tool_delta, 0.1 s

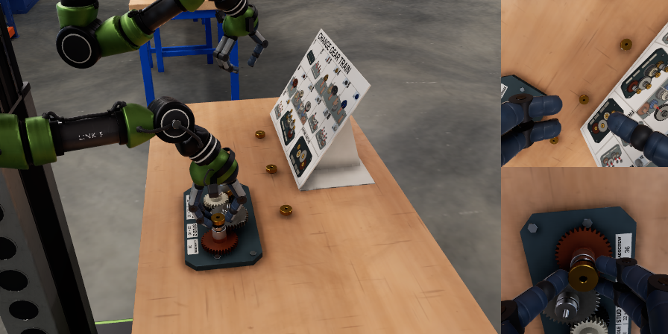R -79 613 787, 0 100 0, -99 0 -14, 23, tips 0 -23 146, 12 19 147, -12 16 147. L -30 447 1156, 0 100 0, 80 0 61, 38, tips 0 28 130, 12 -27 130, -12 -27 131. Base. Camera 698, -1 53 85, 100 2 0

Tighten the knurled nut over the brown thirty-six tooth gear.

R500499500500500542482t500511496i500493498m500495498 L500500500500500500499t500500500i500500500m500500500
